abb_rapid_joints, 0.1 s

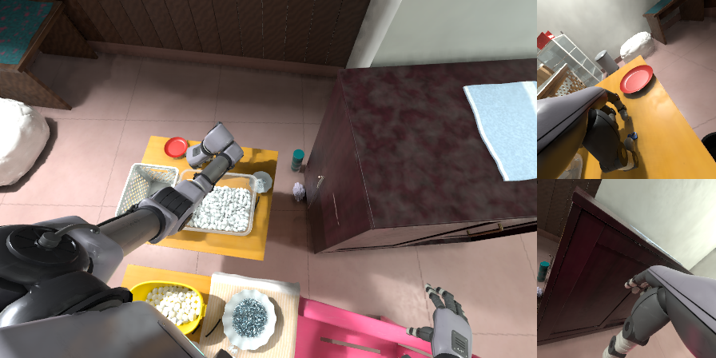R joints -30 25 132 13 -49 15, 373 -315 221, 23 7 -97, 97 9 24, 96, tips 15 -12 123, 26 105 124, 5 106 125, -16 106 122, -40 102 103. L joints 18 14 45 -16 -86 129, 375 509 7, 0 0 -100, 66 -75 0, 17, tips 15 -24 109, 23 -69 110, 5 -43 74, -11 -40 66, -27 -38 60. Torso joints 338. Base. Head 38 69. Camera 204 35 905, 29 22 -93, 62 -79 0
T_ROB_R: MoveAbsJ [-29.7,25.5,131.6,12.9,-48.6,15.1], vmax, fine, tool0;
T_ROB_R: g_MoveTo 96.0;
T_ROB_R: Set_thumb [15.0,-12.0,123.1];
T_ROB_R: Set_index [25.9,105.4,124.4];
T_ROB_R: Set_middle [5.0,106.2,125.3];
T_ROB_R: Set_ring [-16.1,106.2,121.7];
T_ROB_R: Set_little [-39.7,102.0,103.2];
T_ROB_L: MoveAbsJ [17.7,14.1,45.4,-16.5,-86.3,129.0], vmax, fine, tool0;
T_ROB_L: g_MoveTo 17.0;
T_ROB_L: Set_thumb [15.2,-24.1,108.7];
T_ROB_L: Set_index [22.9,-68.8,110.0];
T_ROB_L: Set_middle [5.0,-43.3,74.2];
T_ROB_L: Set_ring [-11.3,-40.0,66.1];
T_ROB_L: Set_little [-27.0,-37.6,59.7];
Set_torso [338.3];
Set_base [0.0,0.0,0.0];
Set_head [38.2,68.7];

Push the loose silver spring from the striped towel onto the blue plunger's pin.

T_ROB_R: MoveAbsJ [-29.7,25.5,131.7,12.9,-48.6,15.1], vmax, fine, tool0;
T_ROB_L: MoveAbsJ [17.9,14.2,45.1,-16.4,-86.3,128.8], vmax, fine, tool0;
T_ROB_L: g_MoveTo 17.3;
T_ROB_L: Set_thumb [15.3,-23.9,109.6];
T_ROB_L: Set_index [23.1,-69.3,110.1];
T_ROB_L: Set_middle [5.0,-43.3,74.3];
T_ROB_L: Set_ring [-11.4,-39.8,65.7];
T_ROB_L: Set_little [-27.1,-37.4,59.4];
